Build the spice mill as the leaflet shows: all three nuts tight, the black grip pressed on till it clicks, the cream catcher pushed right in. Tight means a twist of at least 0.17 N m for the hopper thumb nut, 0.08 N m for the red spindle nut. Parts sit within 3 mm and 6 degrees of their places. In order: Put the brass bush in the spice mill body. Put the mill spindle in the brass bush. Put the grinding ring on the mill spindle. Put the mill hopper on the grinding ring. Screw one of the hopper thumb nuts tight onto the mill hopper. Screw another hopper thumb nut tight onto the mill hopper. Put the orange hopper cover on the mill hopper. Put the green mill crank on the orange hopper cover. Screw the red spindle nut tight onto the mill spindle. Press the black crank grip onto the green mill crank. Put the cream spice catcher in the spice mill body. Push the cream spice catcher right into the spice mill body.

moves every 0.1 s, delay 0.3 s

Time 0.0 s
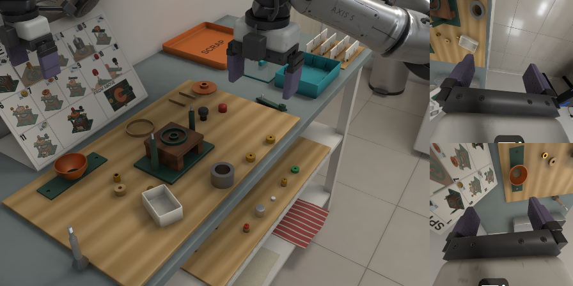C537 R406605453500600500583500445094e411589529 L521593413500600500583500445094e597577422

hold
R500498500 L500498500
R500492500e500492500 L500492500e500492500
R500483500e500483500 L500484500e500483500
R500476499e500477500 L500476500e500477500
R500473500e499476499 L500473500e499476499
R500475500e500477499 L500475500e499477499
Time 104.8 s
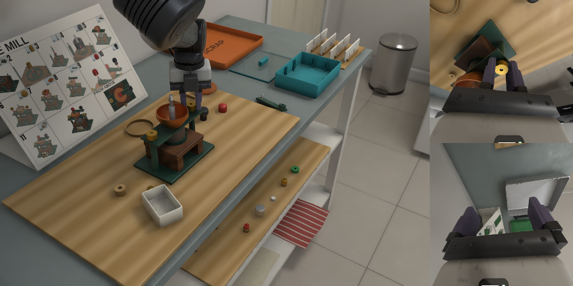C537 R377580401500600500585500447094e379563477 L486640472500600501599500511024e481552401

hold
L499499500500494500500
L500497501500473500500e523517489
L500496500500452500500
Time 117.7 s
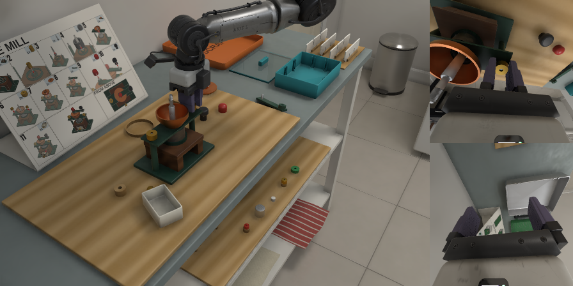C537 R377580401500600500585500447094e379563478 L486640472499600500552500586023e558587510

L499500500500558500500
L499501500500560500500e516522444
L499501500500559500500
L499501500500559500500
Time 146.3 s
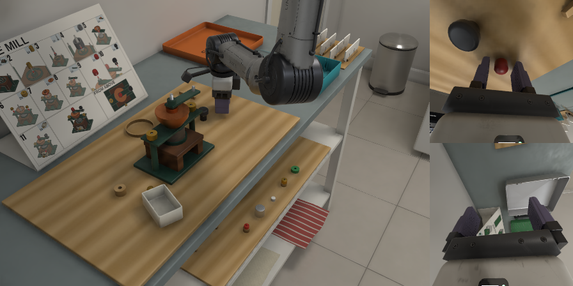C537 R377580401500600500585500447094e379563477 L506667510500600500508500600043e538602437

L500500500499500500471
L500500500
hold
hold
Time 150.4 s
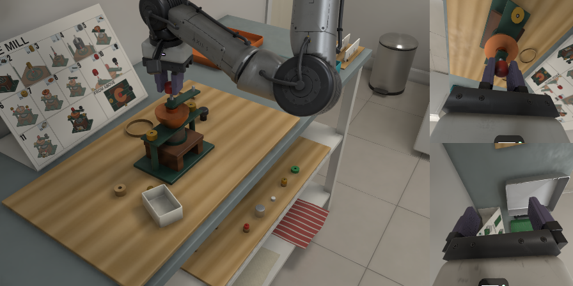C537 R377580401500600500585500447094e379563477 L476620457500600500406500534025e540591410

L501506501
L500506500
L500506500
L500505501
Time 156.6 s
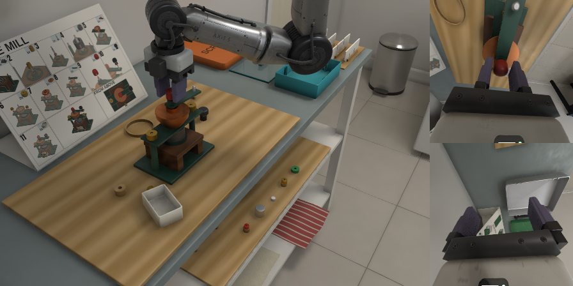C537 R377580401500600500585500447094e379563477 L476624457500600501594500465034e550601482

L499500499499465500500e497497508
hold
L500499500500498501500
hold
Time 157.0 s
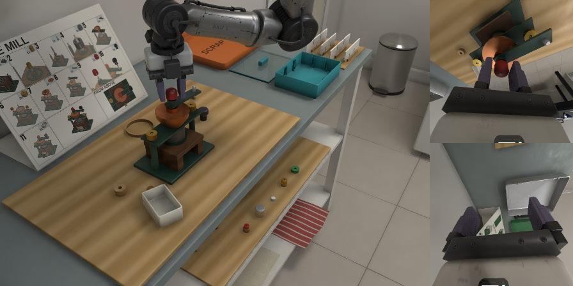C537 R377580401500600500585500447094e379564477 L476624457500600500593499538034e546597495

L500500500
L499500500500500500480
hold
L500500500
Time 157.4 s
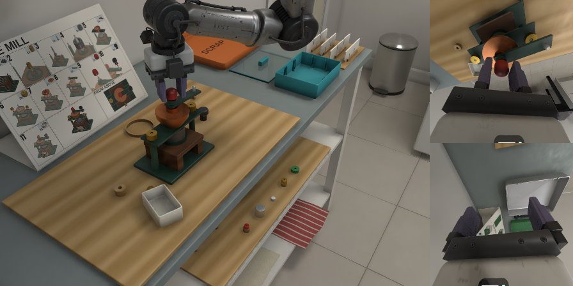C537 R377580401500600500585500447094e379563477 L476624457500600500592500540034e546597495

hold
hold
hold
L500500500500504500500
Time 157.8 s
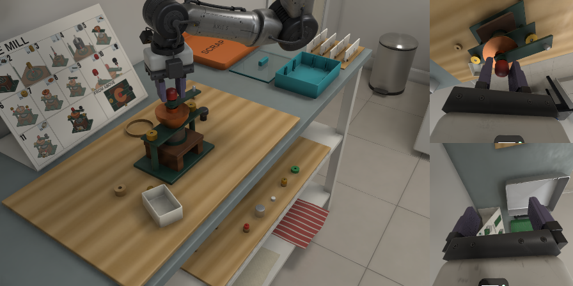C537 R377580401500600500585500447094e379563477 L476624457500600500592500540028e546597495

L500501500500524500500
L500503500500545500500
L500504499500555500500e516515448
L500505500500557500500e514513444
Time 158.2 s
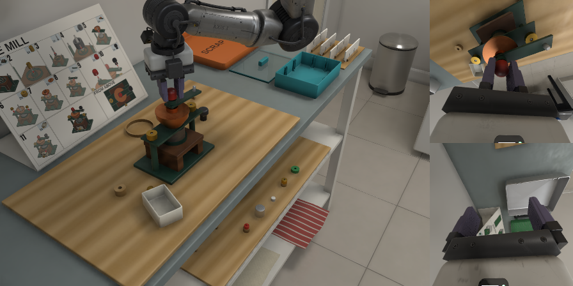C537 R377580401500600500585500447094e379563477 L476624457500600500594500534025e546597495

L500505500500557500500e511510444
L501505500500557500500
L501505500500558500500
L500505500500558500500
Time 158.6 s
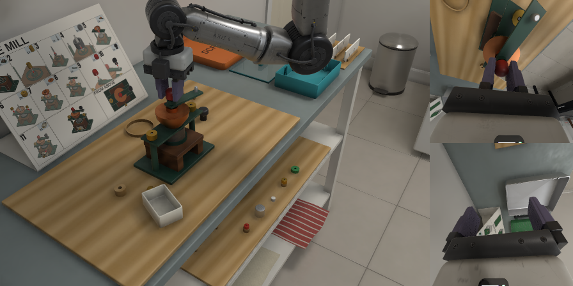C537 R377580401500600500585500447094e379563478 L476624457500600500591500458025e552602476

L500505500501557499500
L500505500501557499500
L501505500500558500500
L501505500500558500500
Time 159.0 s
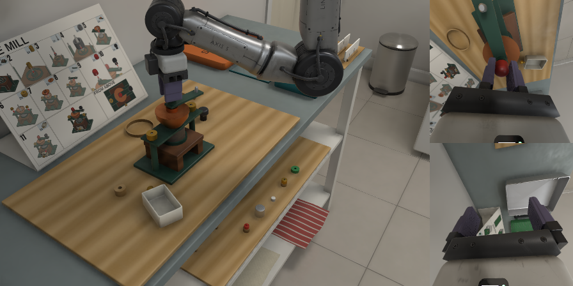C537 R377580401500600500585500447094e379564477 L476624457499600500530500405025e554604454

L501505500500558500500
L501505500501558499500
L501505500500558499500
L501505500500557499500
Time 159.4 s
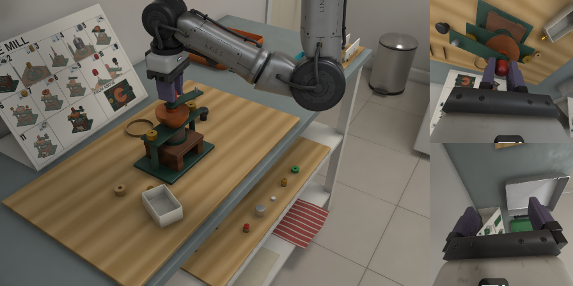C537 R377580401500600500585500447094e379564477 L476624457499600500441499419025e549600428

L501505500500557500500
L501505499501558500500
L501505499500558499500
L501505500500558499500
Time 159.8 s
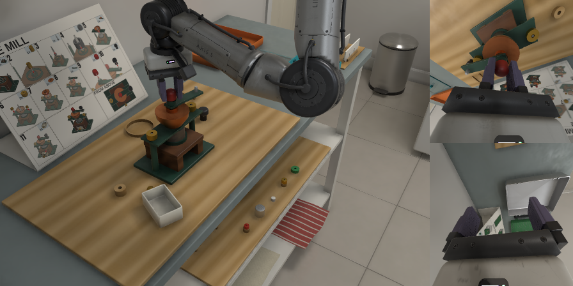C537 R377580401500600500585500447094e379564477 L476624457500600500402500479025e544595415

L501505500500558500500
L501505500500558500500
L501505500500557499500
L500505500500557499500e474475481
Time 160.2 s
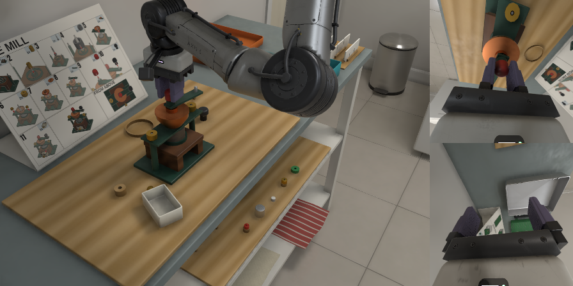C537 R377580401500600500585500447094e379564477 L476624457500600500419500559025e535585401

L500505500500558499500e474474484
L501505500500558500500e472472486
L501505500500557500500e471471487
L501504499500557500500e469470490
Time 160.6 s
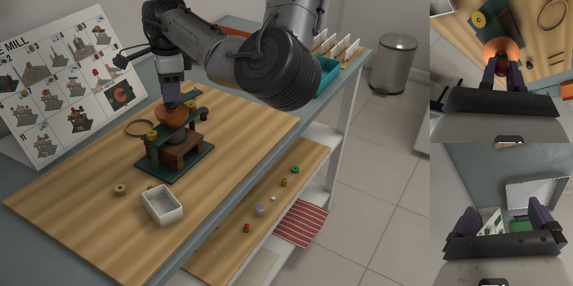C537 R377580401500600500585500447094e379564477 L476624457500600500489500599025e524574391

L500503500500558499500e468469493
L500501500499554499500
L500501500499535500500
L501501500500514500500
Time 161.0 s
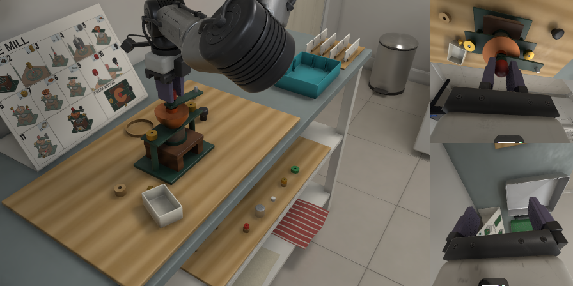C537 R377580401500600500585500447094e379564477 L476625457500600500573500568025e509558385

hold
hold
L500501500500500499514
L500501500500500499510
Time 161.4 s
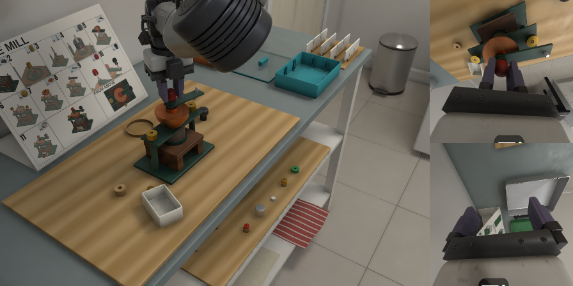C537 R377580401500600500585500447094e379563477 L476625457499600500591501542025e503553384

hold
hold
hold
hold
L500500500500496500500
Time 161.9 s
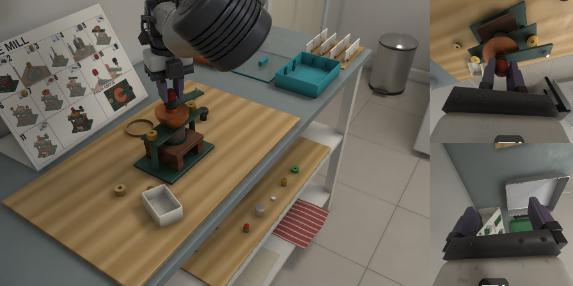C537 R377580401500600500585500447094e379563477 L476625457500600500591500542027e503553384

L500499500500476500500
L500498500500454500500e527527503
L500499501500443500500
L500500500500441500500
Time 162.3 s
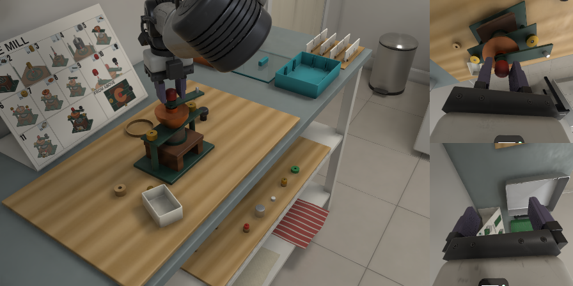C537 R377580401500600500585500447094e379563477 L476625457500600500588500547035e505555384

L500500500499440500500
L501500500499440500500e532532516
L501500501500441500500
L500501500500441500500
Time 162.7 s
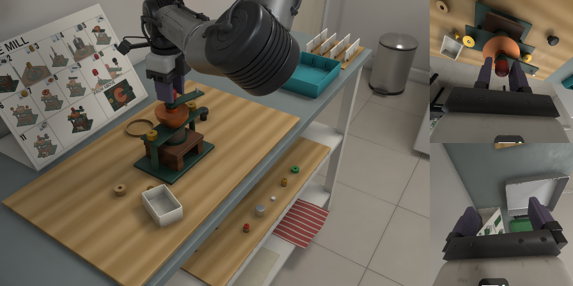C537 R377580401500600500585500447094e379564477 L476624457500600501536499593035e515565387

L499501500499441500500
L500500500499441500500e527528527
L500500500500440500500
L501501500500440500500
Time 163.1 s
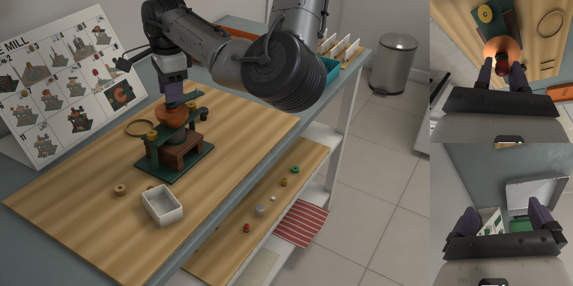C537 R377580401500600500585500447094e379563478 L476624457501600501452500588035e528578394

L500501500499441500500
L500500501499441500500
L500500501499441500500
L500500500499441500500
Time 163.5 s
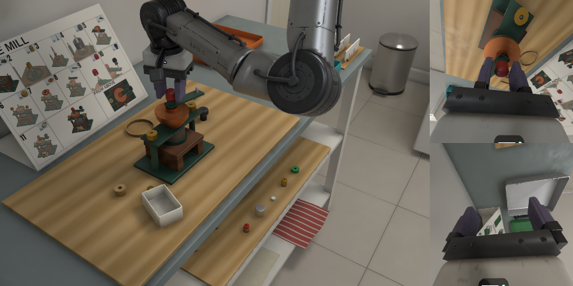C537 R377580401500600500585500447094e379563478 L476624457501600501400501509035e541591409

L500500500500441500500
L499500501500441501500
L499500501499441500500
L500500500499441500500
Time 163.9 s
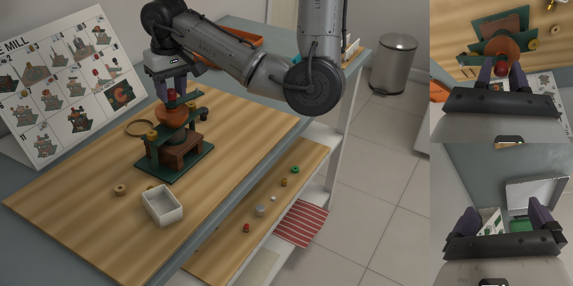C537 R377580401500600500585500447094e379563478 L476624457500600500421501438035e547597421

L500500500500441500500
L500500500500441500500
L499500501499441500500
L499500501499441500500
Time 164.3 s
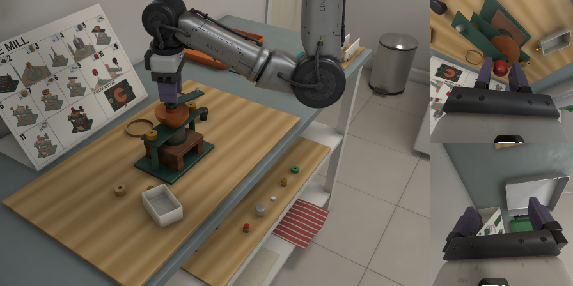C537 R377580401500600500585500447094e379563478 L476624457500600500497500400035e552602440

L500500500499441500500
L500501500500441500500
L499500500500441500500
L499500500499445500500
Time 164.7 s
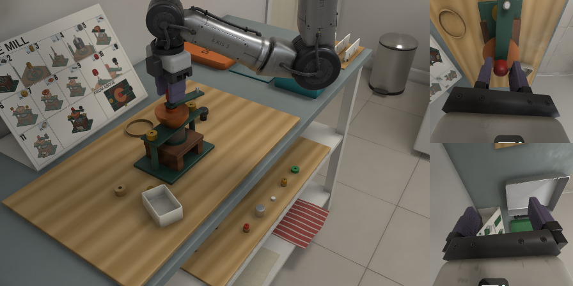C537 R377580401500600500585500447094e379563478 L476624457500600500574500433035e553604463

L499500500499465500500
L499500500499487500500
hold
hold
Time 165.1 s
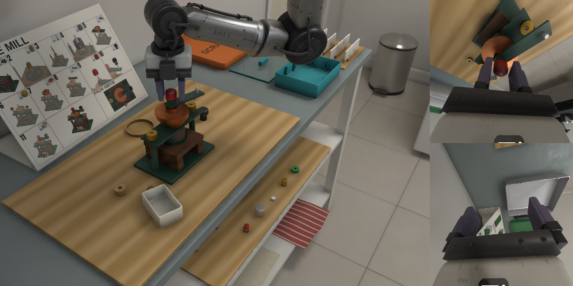C537 R377580401500600500585500447094e379563478 L476624457500600501599500512035e549600487

hold
hold
L500500500500500501480
hold
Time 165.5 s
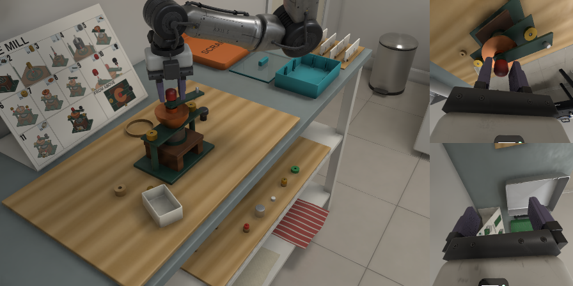C537 R377580401500600500585500447094e379563478 L476625457500600500597500523035e548599490

hold
hold
hold
hold
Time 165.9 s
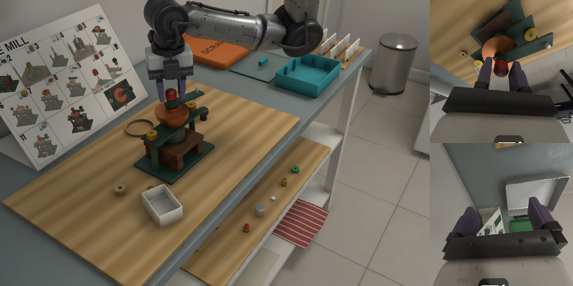C537 R377580401500600500585500447094e379563478 L476625457499600500597501523032e548598490

L500500500500513500500
L499502500500536500500e510511464
L500503500500554500500
L500504499500560500500
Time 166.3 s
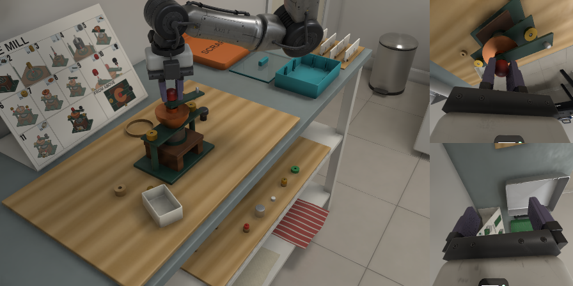C537 R377580401500600500585500447094e379563478 L476625457499600500598501522024e548598490

L500504500500560500500
L500505500501559500500
L500505500501560500500e503501442
L500504501500560500500e500498442
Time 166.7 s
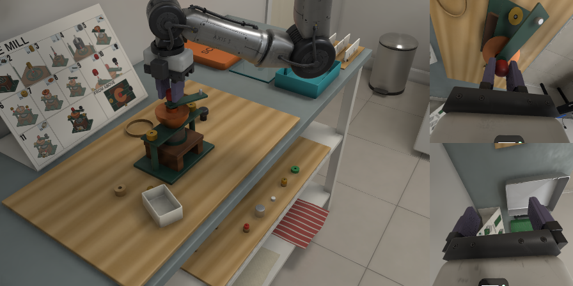C537 R377580401500600500585500447094e379563477 L476625457500600500580500440024e553604467

L501504501500560500500
L501504500501560500500
L501504500501560499500
L501504501501560499500
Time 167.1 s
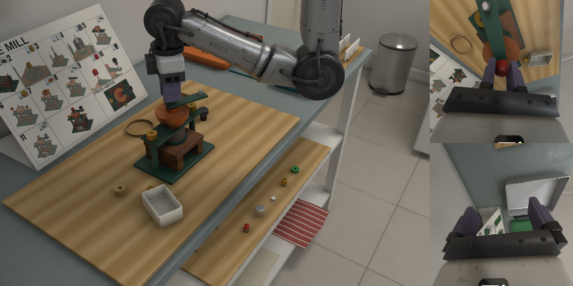C537 R377580401500600500585500447094e379563478 L476625457499600499516499401024e553604449

L501504501500560499500
L501504500501561499500
L501504500501560499500
L501504500500560499500
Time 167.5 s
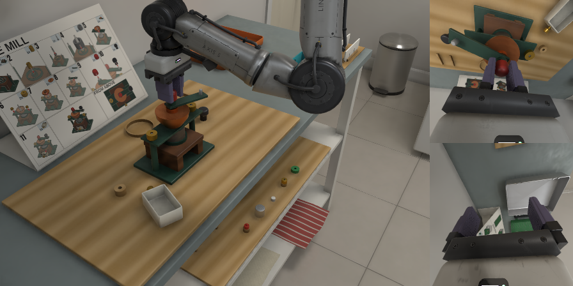C537 R377580401500600500585500447094e379563477 L476625457499600500435499424024e549600428

L501504500500560499500
L501504500500560499500
L501504500500560499500
L501504500500560499500
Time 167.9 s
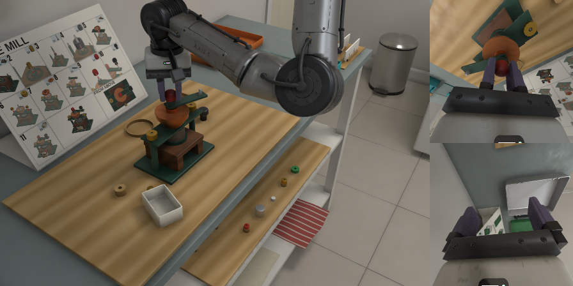C537 R377580401500600500585500447094e379563477 L476625457500600500400500501024e542592410

L501504500500560499500e476475476
L501504500500560499500e475475479
L501504500500560499500
L501504500500560499500
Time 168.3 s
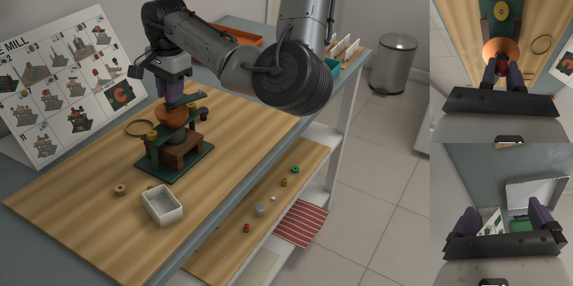C537 R377580401500600500585500447094e379563477 L476625457500600500436500577024e531581397

L501504500500560500500
L501504500500560500500
L500503500500560499500e468469492
L500502500500560499500
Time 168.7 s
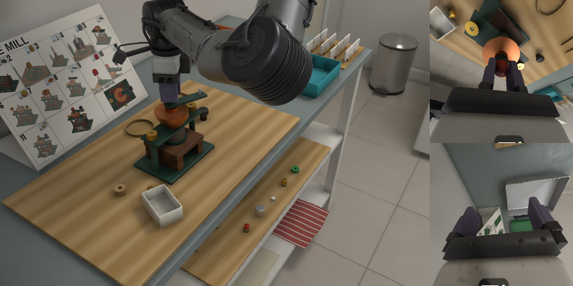C537 R377580401500600500585500447094e379563477 L476625457500600500518500598024e520569389

L500501500500547500500
L501501500500524500500
L500501500500507500500
hold
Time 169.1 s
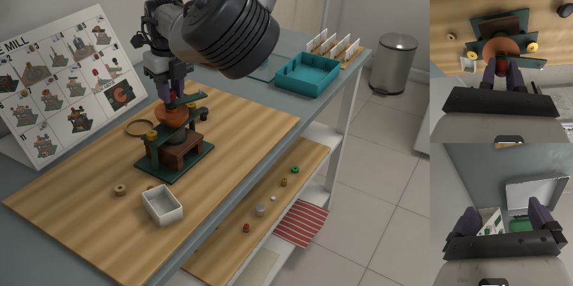C537 R377580401500600500585500447094e379563477 L476625457500600500586500552024e506556385

L500501501
L500501501499500500514
L500501501499500500510
hold
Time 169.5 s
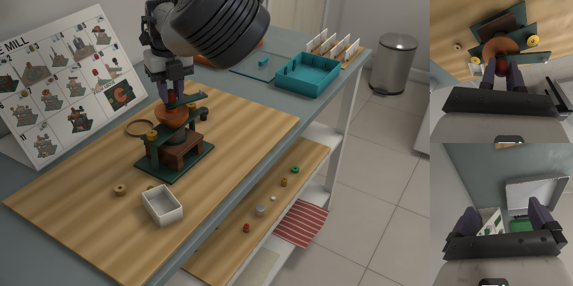C537 R377580401500600500585500447094e379563477 L476625457499600500591500541024e503552384

hold
hold
hold
L500499500500487500500
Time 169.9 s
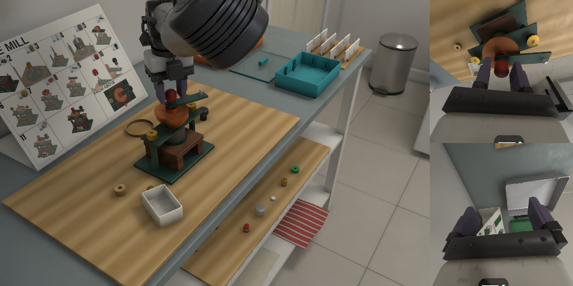C537 R377580401500600500585500447094e379563477 L476625457500600500591501541034e502552385

L500498500501464500500e522521501
L500498500501447500500
L501499500500441500500
L500500500500441500500e533533511
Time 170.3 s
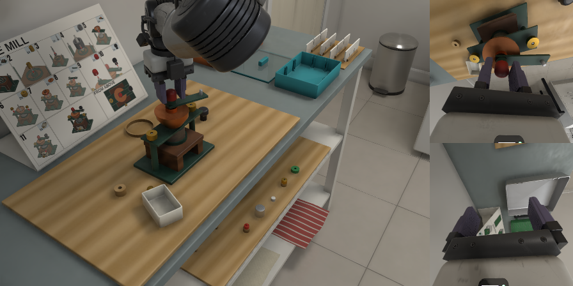C537 R377580401500600500585500447094e379563477 L476625457500600500585501553034e503553385

L500501500500441500500
L501501500500441500500
L500500500499441500500
L500500500499441500500e528530522
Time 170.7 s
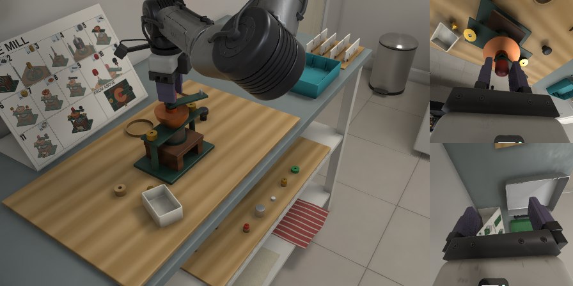C537 R377580401500600500585500447094e379563477 L476624457500600500517500599034e516566387

L500501501500441500500
L501501501500441500500
L500500500500441500500
L499500500499441500500
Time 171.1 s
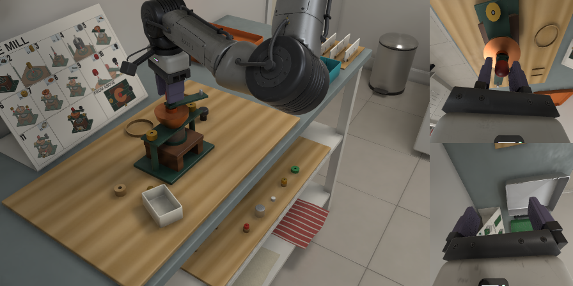C537 R377580401500600500585500447094e379563477 L476624457500600500436500576034e529578395

L500500500499441500500
L500500500500441500500
L500500500500440500500e522521541
L500501500500440500500
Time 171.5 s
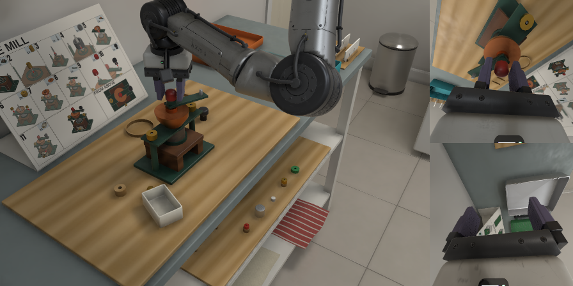C537 R377580401500600500585500447094e379563477 L476624457500600500400500501034e539589406

L500501501499441500500
L500500500499441500500
L499500501499441500500
L500500501500441500500
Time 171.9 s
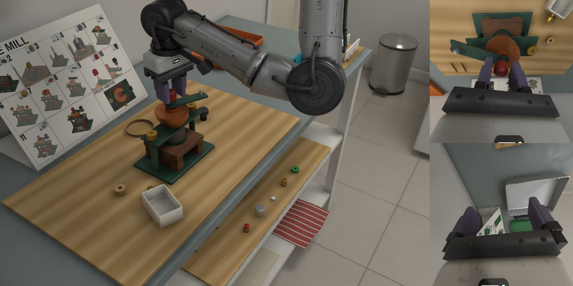C537 R377580401500600500585500447094e379563477 L476625457500600501435501424034e548598423

L500500501500441500500
L500500500499441500500
L499500500499441500500
L499500500499441500500
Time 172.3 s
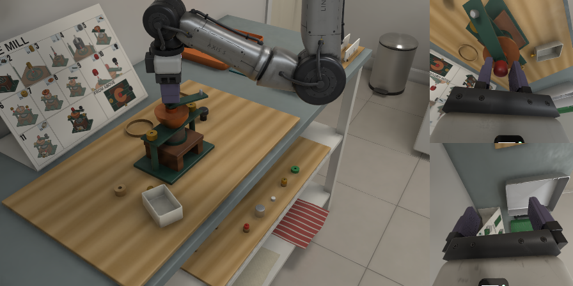C537 R377580401500600500585500447094e379563477 L476624457500600501527501404034e554604448

L499500501500442500500
L499500501500442500500
L499500500499441500500e489489553
L499500500499454500500
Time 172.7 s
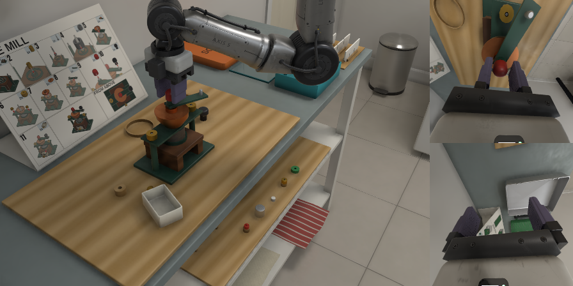C537 R377580401500600500585500447094e379563477 L476625457500600501586500449034e553604466

L499500500499477501500
hold
hold
hold
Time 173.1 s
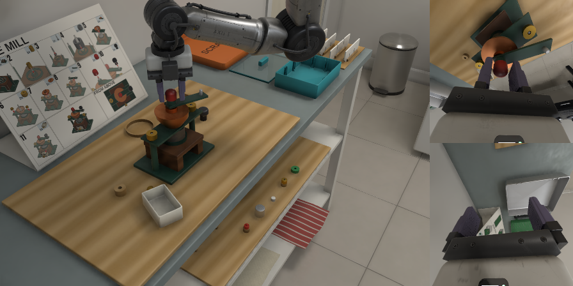C537 R377580401500600500585500447094e379563477 L476625457500600501598500519034e549600487

L499500500500500500480
hold
hold
hold
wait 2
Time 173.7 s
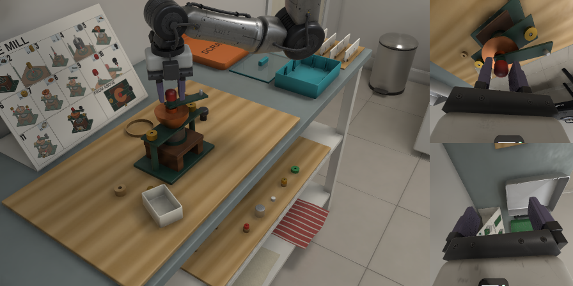C537 R377580401500600500585500447094e379563478 L476625457500600500598500521034e549599488

hold
hold
L500500500500513500500
L500502500500536500500
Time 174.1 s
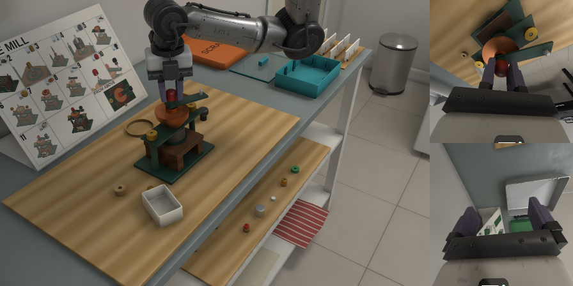C537 R377580401500600500585500447094e379563478 L476625457500600500598500520025e549599488

L500503500500553500500e513512449
L500504500500559500500
L500504500501560500500
L501504500501560500500
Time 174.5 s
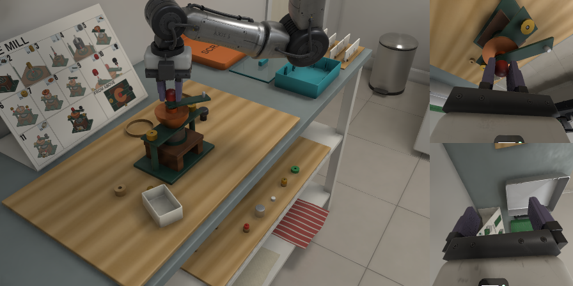C537 R377580401500600500585500447094e379563477 L476625457500600500599500487025e551601483

L501504500500560500500
L501504500500560500500
L501504500500560499500
L501504500501560499500
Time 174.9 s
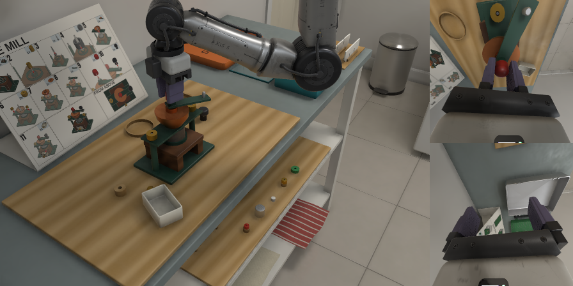C537 R377580401500600500585500447094e379563478 L476625457499600500545500411025e554604454

L501504500501560499500
L501504501500560499500
L501504501500560500500
L501504500500559499500
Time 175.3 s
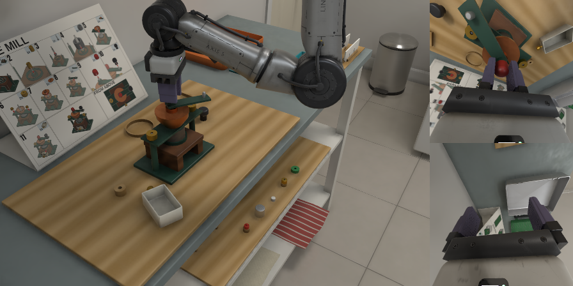C537 R377580401500600500585500447094e379563478 L476625457500600500471500404025e552602437

L501504500501560499500
L501504500500560499500
L501504500500560499500
L501504500500560499500
